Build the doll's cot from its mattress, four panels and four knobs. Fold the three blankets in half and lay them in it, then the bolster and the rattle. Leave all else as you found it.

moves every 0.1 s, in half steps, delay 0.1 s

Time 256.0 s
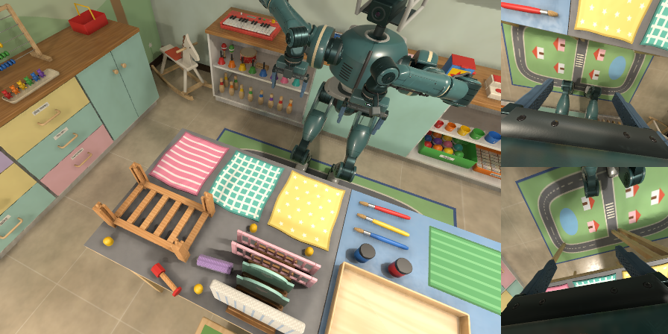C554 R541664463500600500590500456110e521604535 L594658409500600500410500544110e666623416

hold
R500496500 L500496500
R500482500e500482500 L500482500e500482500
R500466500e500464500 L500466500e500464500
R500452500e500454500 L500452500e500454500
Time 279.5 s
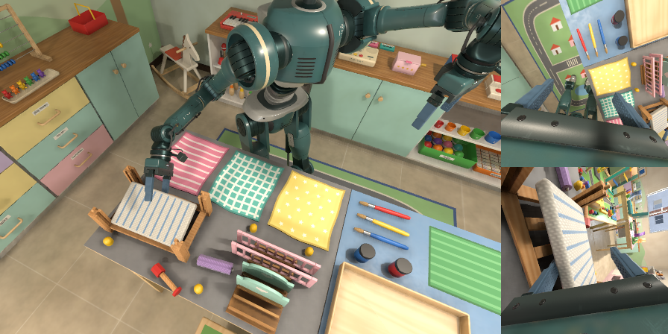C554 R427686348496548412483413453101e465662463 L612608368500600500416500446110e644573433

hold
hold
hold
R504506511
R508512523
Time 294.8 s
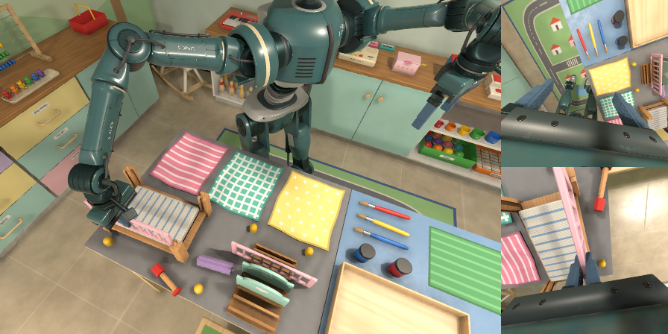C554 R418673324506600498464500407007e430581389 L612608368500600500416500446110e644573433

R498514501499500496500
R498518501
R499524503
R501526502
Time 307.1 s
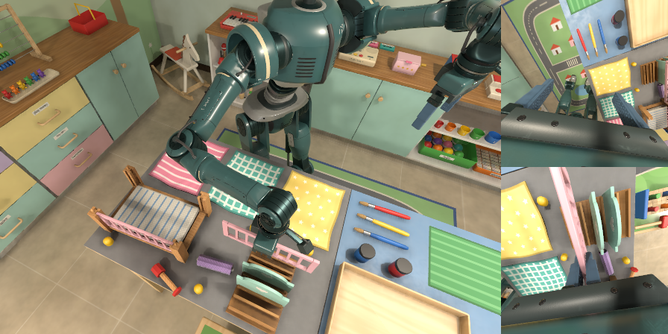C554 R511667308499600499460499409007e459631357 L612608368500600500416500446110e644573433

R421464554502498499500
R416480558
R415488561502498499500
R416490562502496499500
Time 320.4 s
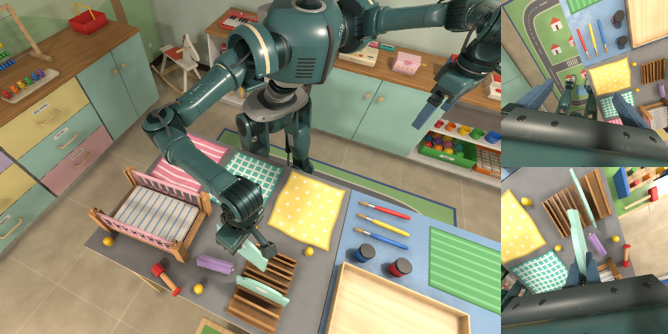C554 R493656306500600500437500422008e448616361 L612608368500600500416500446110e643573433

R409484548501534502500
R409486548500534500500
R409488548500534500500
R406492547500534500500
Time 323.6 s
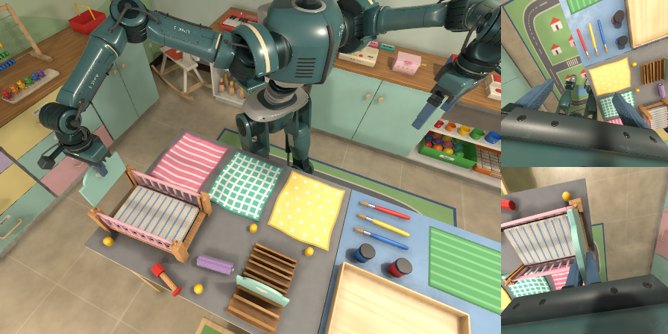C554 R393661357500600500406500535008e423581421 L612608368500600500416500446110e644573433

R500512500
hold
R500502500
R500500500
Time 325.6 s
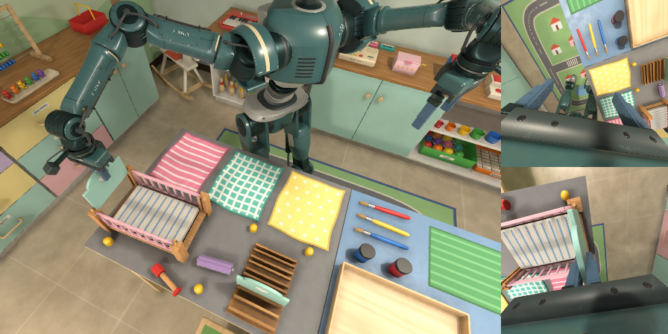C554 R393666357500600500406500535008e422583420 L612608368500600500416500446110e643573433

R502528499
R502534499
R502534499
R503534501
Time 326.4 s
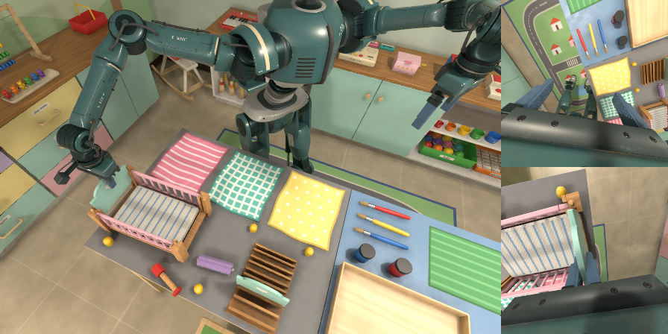C554 R393678357500600500407500536008e421587417 L612608368500600500416500446110e643573433

R502534499
R502534499
R502532499e497518491
R502520499e498512494
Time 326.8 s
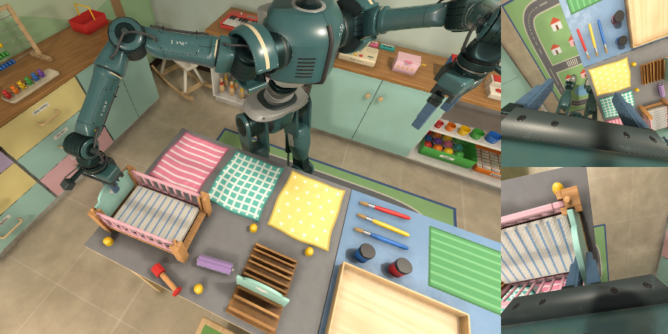C554 R393686357500600499407500536008e421591414 L612608368500600500416500446110e644573433

Re499504498
R504506501
hold
R504506501500498500514
R503506501
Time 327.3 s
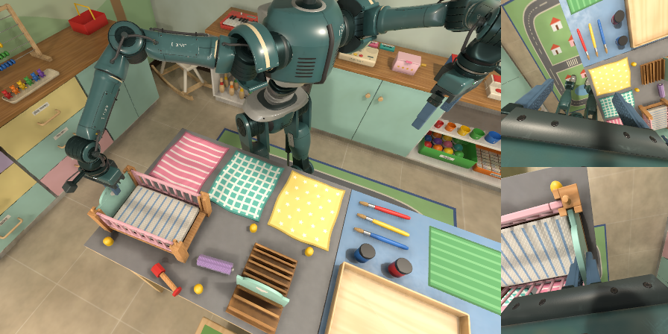C554 R393687357500600500407500536008e421592413 L612608368500600500416500446110e644573433

R500504500500500500507
R498498501
R498496501500500500506
hold
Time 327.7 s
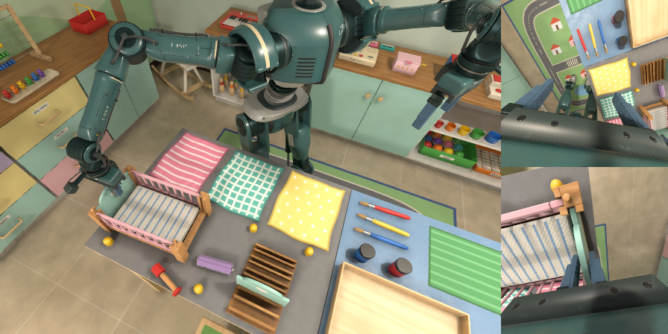C554 R394688357500600500407500536018e421592413 L613608368500600500416500446110e644573433

hold
hold
hold
hold
R500458500
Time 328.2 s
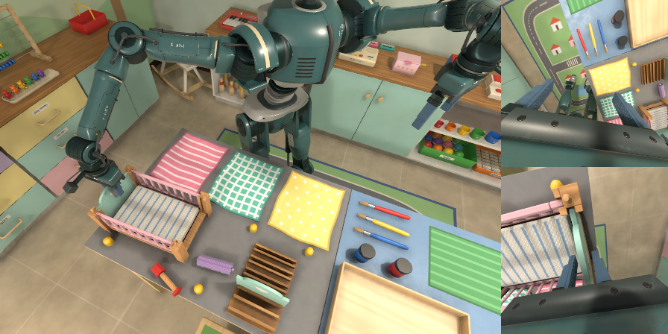C554 R393688357500600500407500536028e421592413 L612608368500600500416500446110e644573433

R504418499500498500505e506464530
R520410489500494500500e507464527
R540428474500488500500e506474511
R559452457500482500497
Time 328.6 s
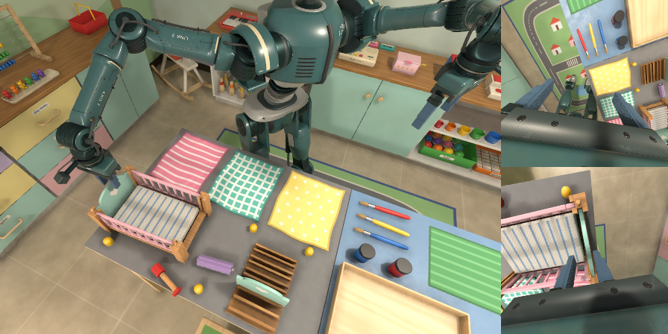C554 R396673355500600500405500533033e421586418 L613608368500600500416500446110e644573433

R575472447500476500500
R583486445500472500500
R584492444500470500500
R584496444502470499500e501514460
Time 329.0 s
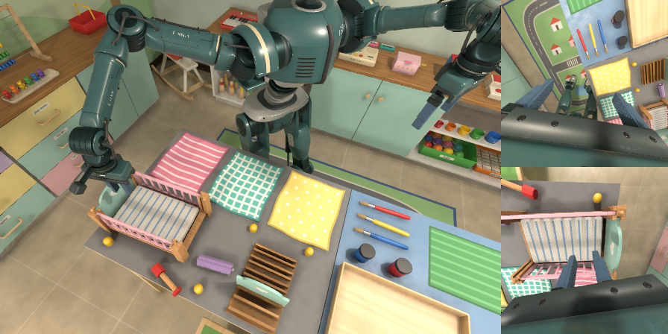C554 R412667345499600500401500515030e423583414 L612608368500600500416500446110e644573433

R583500446501468497500
R581502447499466498500
R578504450500466500500
R579504452500466500500
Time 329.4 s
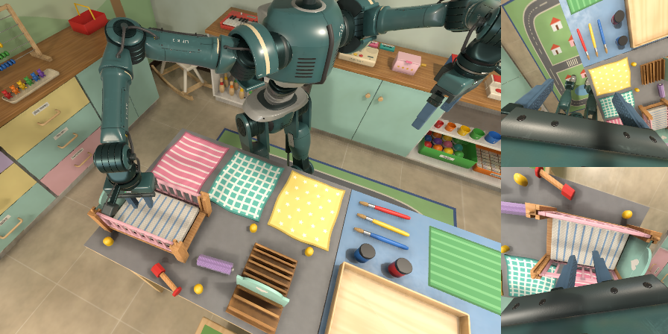C554 R429667333500600500400500490030e423586405 L612608368500600500416500446110e644573433

R577504453500466500500
R573504454499466498500
R574504456499466498500
R574504456500466500500
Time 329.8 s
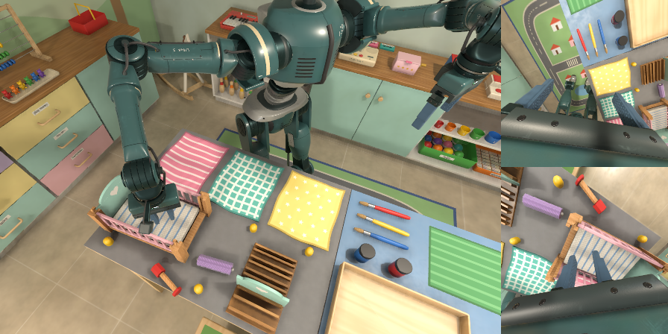C554 R445667324500600500406500466030e425591394 L612608368500600500416500446110e644573433

R574504456500466500500
R575506453500466500500
R577506453500464500500
R581508452500464500500
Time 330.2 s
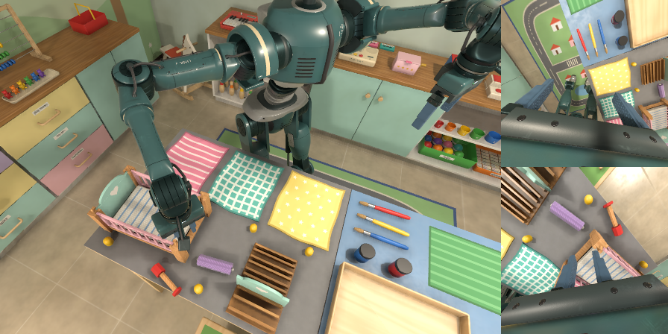C554 R462668314500600500418500443030e429599382 L612608368500600500416500446110e644573433

R583508451500466500500
R584508450500468500500
R586508450500470500500e559542438
R586510448500472500500
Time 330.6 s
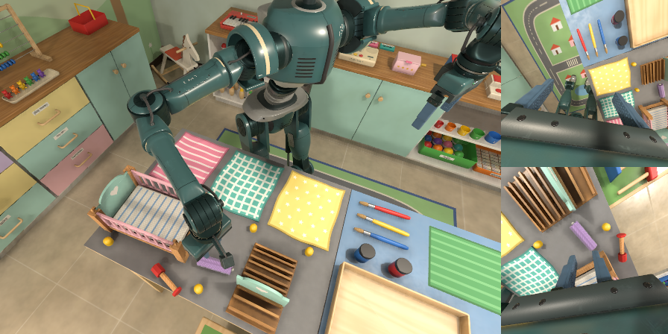C554 R479670304500600500435500424030e439610369 L612608368500600500416500446110e644573433

R586512448500474500500
R583522451500476500500
R582526449500480500500
R582530449500482500500
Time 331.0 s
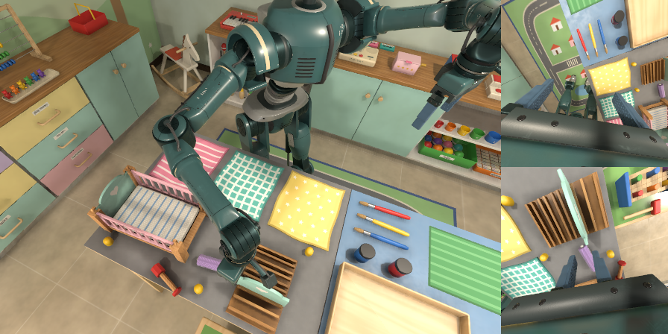C554 R497673293500600501450500413030e454618357 L612608368500600500416500446110e644573433

R577530453498482501500
R545520472
R514506491497496499500
hold
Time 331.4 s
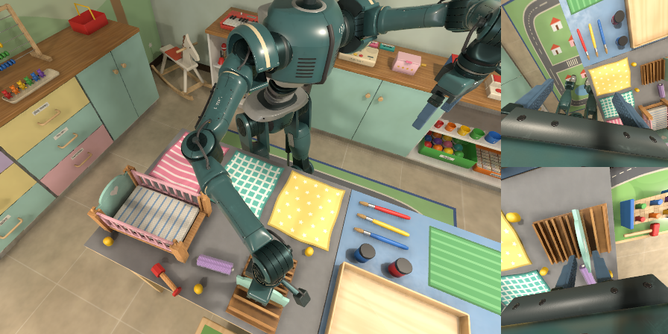C554 R510678285499600501459500409030e471622349 L613608368500600500416500446110e644573433

R498500501
R502506499500502500503
R502530499
R502556499500500500491
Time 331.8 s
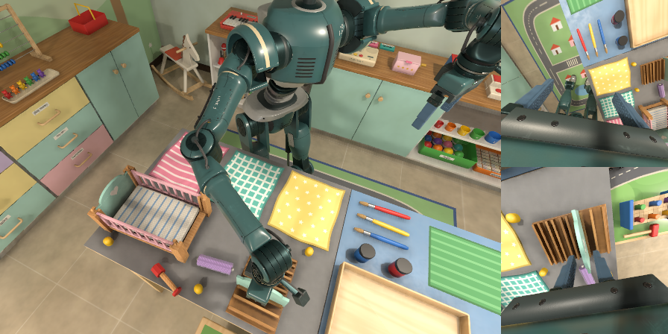C554 R510679285500600500459500409033e471622349 L613608368500600500416500446110e644573433

R502570499
R502566499
R498542501
hold
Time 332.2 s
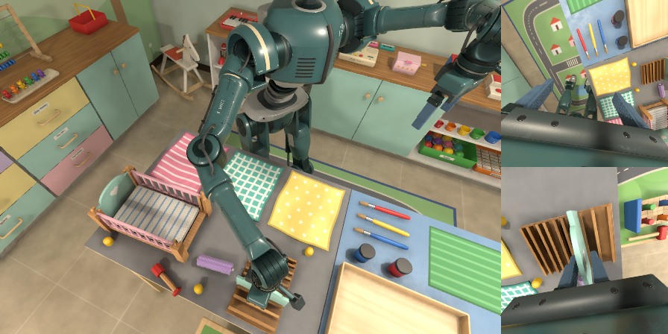C554 R511692285500600500459500409024e474627349 L612608368500600500416500446110e644573433

R500500500
hold
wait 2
R500500500500500500476
hold
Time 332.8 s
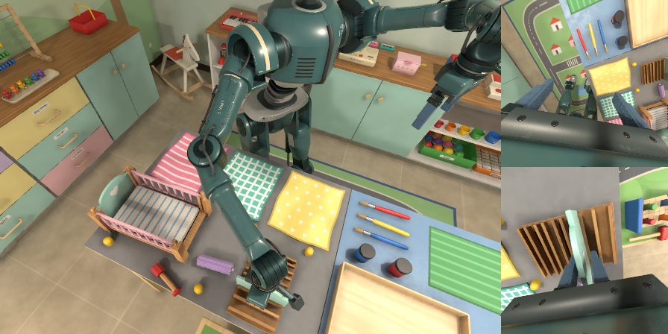C554 R510693285500600500459500409024e474627349 L612608368500600500416500446110e644573433

hold
hold
hold
hold
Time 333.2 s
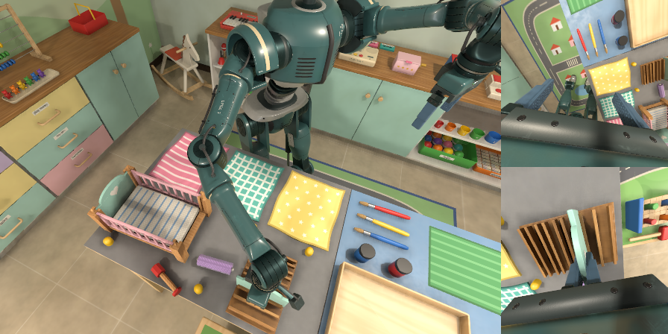C554 R511693285500600500459500409008e474627349 L612608368500600500416500446110e644573433

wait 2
R499458498
R499418498
R493398504498506501500
R486404513500512500500
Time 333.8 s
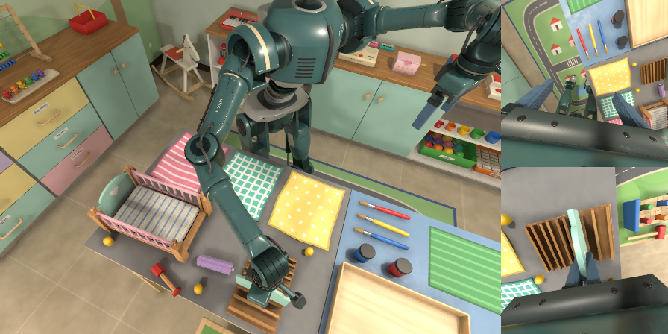C554 R510684284500600500459500409008e472624349 L612608368500600500416500446110e644573433

R474412522502520499500
R466426531502528499500
R462442536500534500500
R460454537500534500500
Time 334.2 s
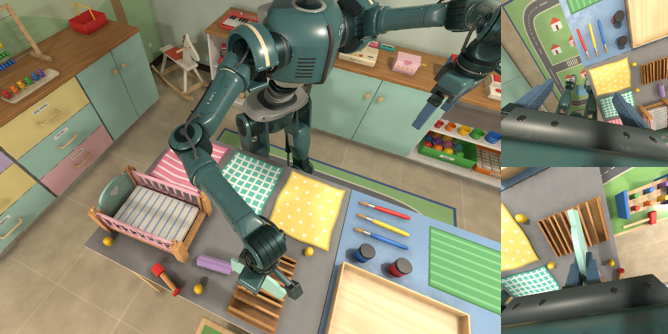C554 R505666289500600500446500416008e463618351 L612608368500600500416500446110e644573433

R462470536500534500500
R464480536500534500500
R465486535502534499500
R467486532502534499500
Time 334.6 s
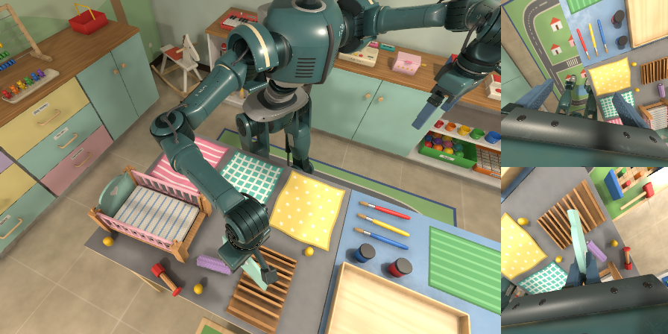C554 R497659297500600499427500432008e453614357 L612608368500600500416500446110e644573433

R469486532500534500500
R469488532501534502500
R470490531500534500500
R470492531500534500500
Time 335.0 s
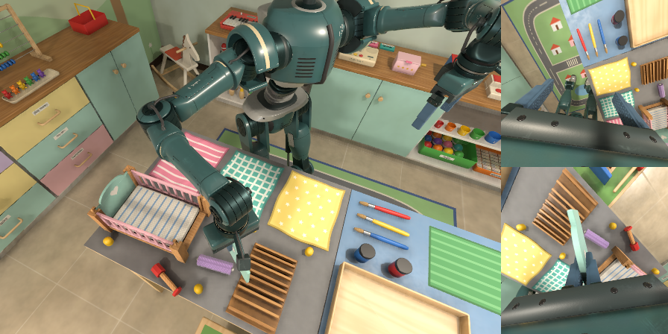C554 R490656304500600500412500453008e445611363 L612608368500600500416500446110e644573433

R469492532500534500500
R469492532500534500500
R467494534500534500500
R467496534500534500500
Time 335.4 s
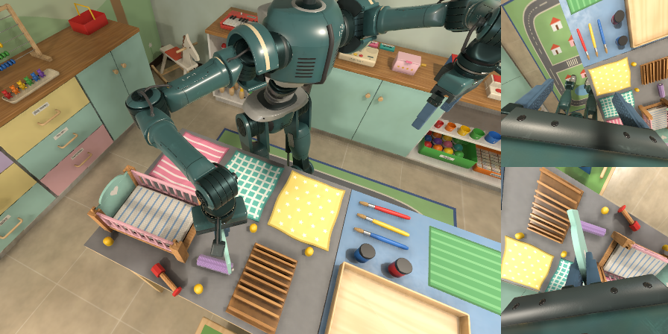C554 R483654311500600500403500476008e438607370 L612608368500600500416500446110e644573433

R465498535500534500500
R464498536500534500500
R464500536500534500500
R466500537500534500500
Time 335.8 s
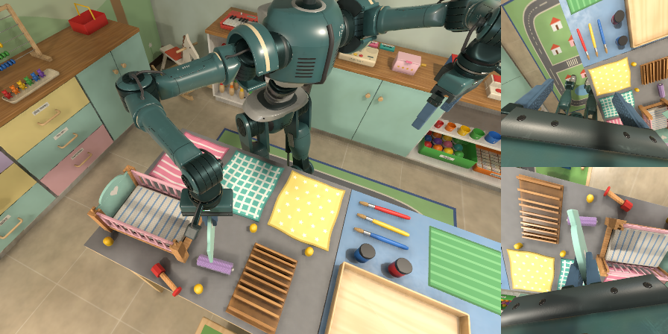C554 R476654318500600500400500502008e431602379 L612608368500600500416500446110e644573433

R464502538500534500500
R458504539500532500500
R445514542500528500500e478476558
R436524541502520499500e480476560
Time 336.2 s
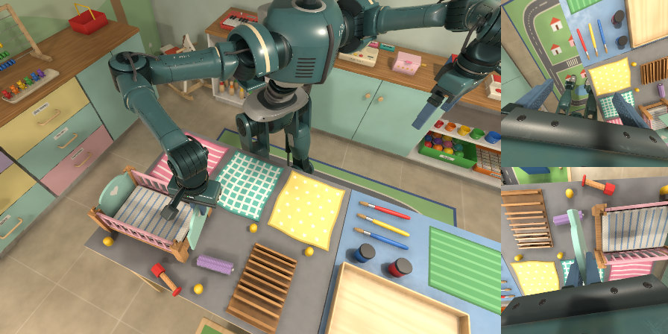C554 R468655326500600499404500526008e426596389 L612608368500600500416500446110e644573433

R456518526500512500500
hold
R500500500
hold
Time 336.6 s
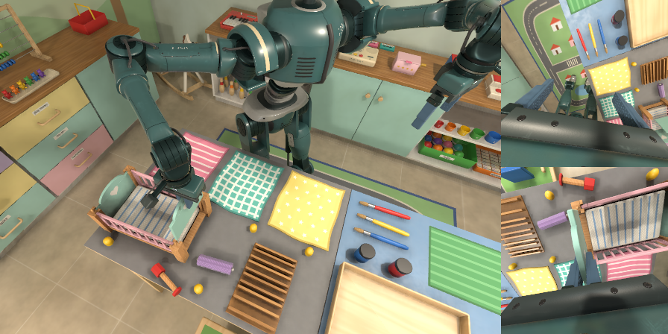C554 R459658332500600500407500536008e424592397 L612608368500600500416500446110e644573433

hold
R497504503
R495510504500498500500
R495514504
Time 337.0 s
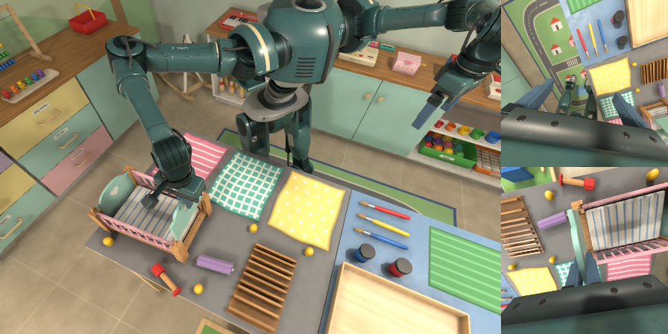C554 R459659332500600500407500536008e424592397 L612608368500600500416500446110e644573433

R497516503
R499516503499500498500
R500514500
R500508500
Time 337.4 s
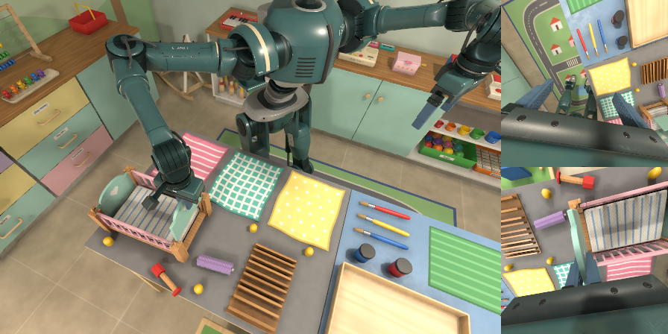C554 R458662333500600500407501536008e424592398 L612608368500600500416500446110e644573433

hold
hold
R500500500
R501502502
R501506502
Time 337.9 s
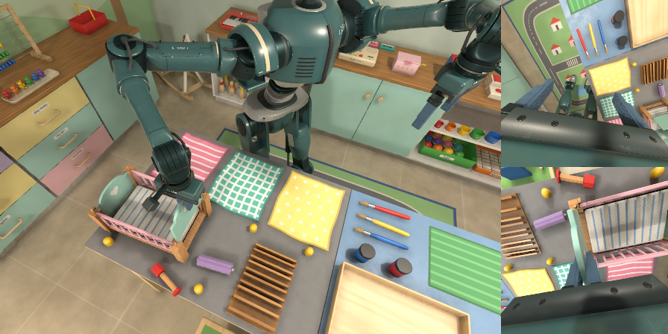C554 R458663333501600500407501536008e424592398 L612608368500600500416500446110e644573433

R500506500
R500506500
R500506500
R500506500
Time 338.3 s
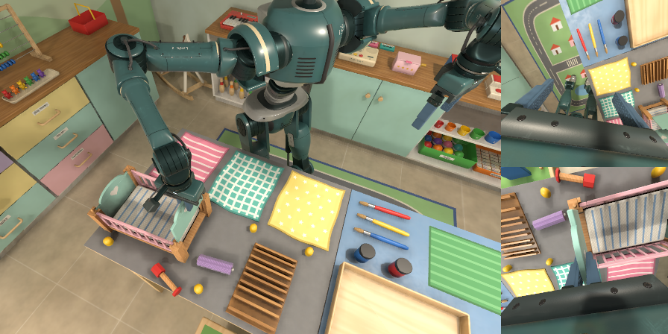C554 R458665333501600499407501536008e424592397 L612608368500600500416500446110e644573433

R500506500
hold
hold
hold
R500514500
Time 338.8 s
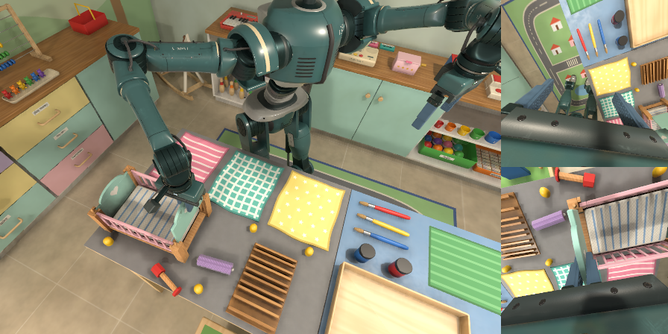C554 R458666333501600500407501536008e424592397 L612608368500600500416500446110e644573433

R500528500
R500536500
R500534500
R498534501
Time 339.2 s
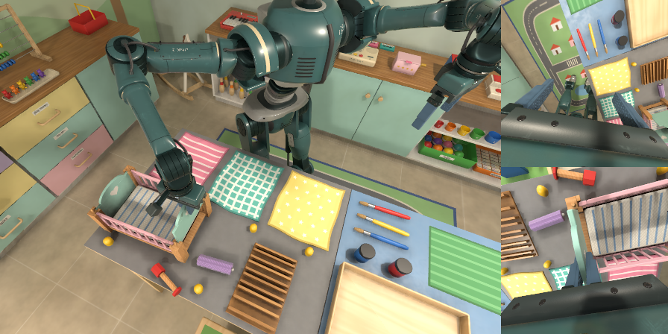C554 R458671333501600500407501536008e424592396 L612608368500600500416500446110e644573433

R498534501
R500534500
R501534502
R501534502
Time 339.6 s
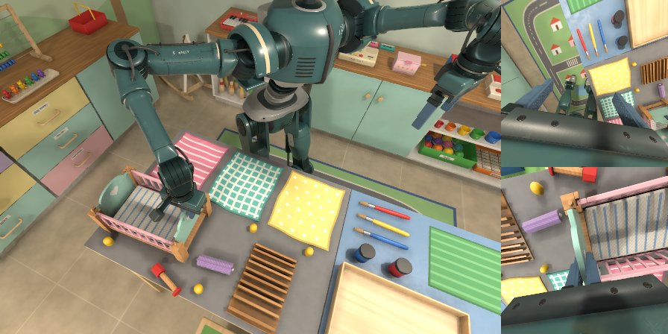C554 R458679333501600500407501536008e425593393 L612608368500600500416500446110e644573433

R501534502
R501536502
R501534502
R501520502
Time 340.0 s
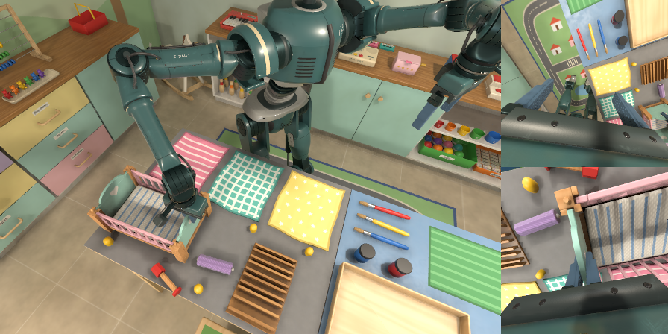C554 R458685333501600499407501536008e426595391 L612608368500600500416500446110e644573433

hold
hold
R499508503500498500515
R499508503500498500511
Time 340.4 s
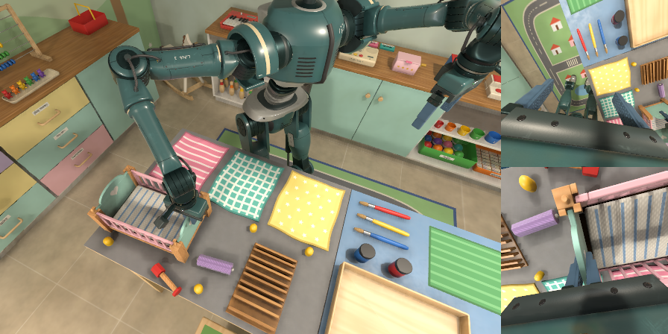C554 R458687333501600500407501536008e426595390 L613608368500600500416500446110e644573433

R500506500
R499496498498500501509
R499494498
hold
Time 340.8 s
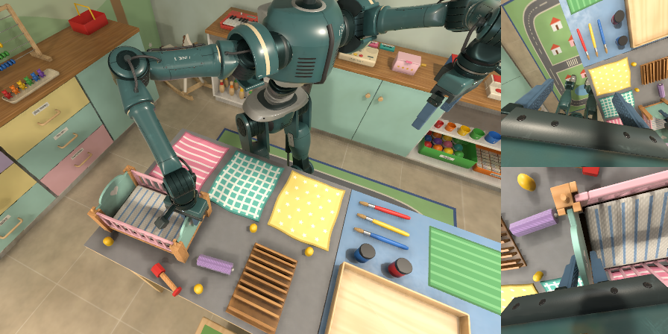C554 R458688333501600499406501535026e426595390 L612608368500600500416500446110e644573433

R500498500
hold
hold
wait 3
R502462499502502499503e494498515
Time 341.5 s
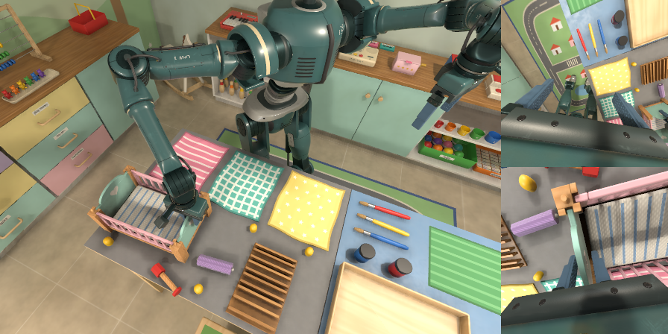C554 R458687333501600499406501535027e426595390 L612608368500600500416500446110e644573433

R503426497502502499512e490494527
R506426481500500500500
R509450459501500502506
R514476434
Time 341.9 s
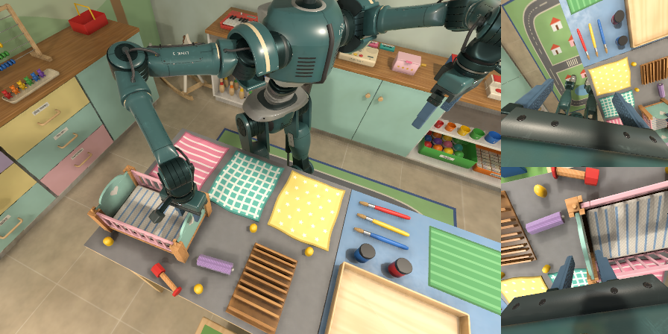C554 R459674330501600499407501536043e425594393 L612608368500600500416500446110e644573433

R519494418500500500505
R520502411500500500500
R518504409501500502503
R514514411
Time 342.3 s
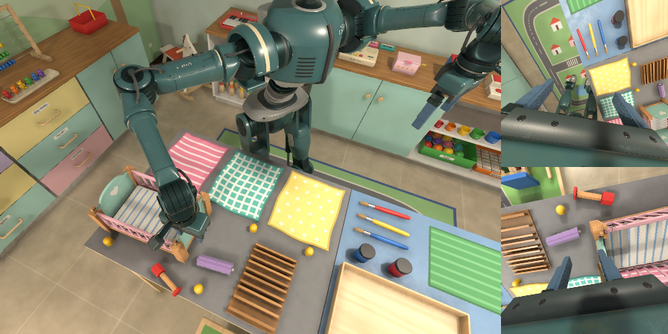C554 R463673313500600500407500536053e430601381 L612608368500600500416500446110e644573433

R513530415
R510548425
R507562434
R501576453
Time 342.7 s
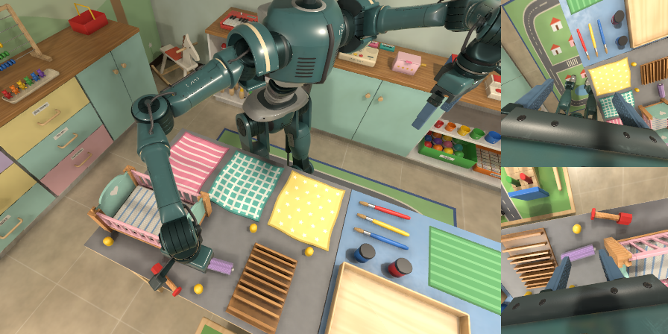C554 R465680295500600501407500536053e441611367 L612608368500600500416500446110e644573433

R498586469498500501505
R496590482
R497586491
R499556496498500501497
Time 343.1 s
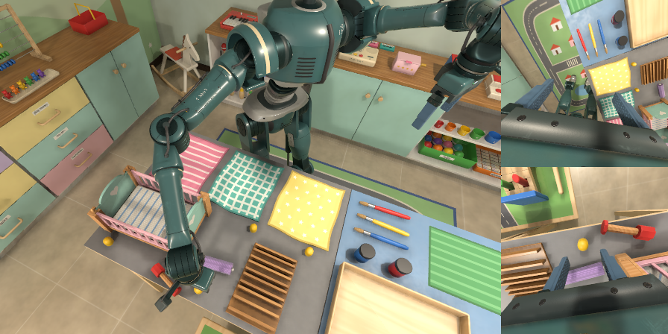C554 R466698289500600501407500536058e450620360 L612608368500600500416500446110e644573433

hold
hold
hold
hold
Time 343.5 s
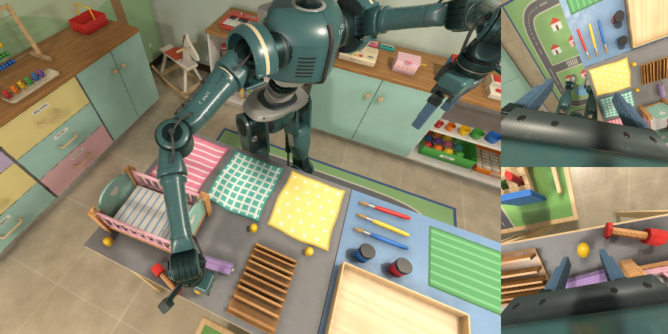C554 R465703289500600500407500536055e453623359 L612608368500600500416500446110e644573433

hold
R499518498500500500495
R497536497500500500489
R499546496
R499542498
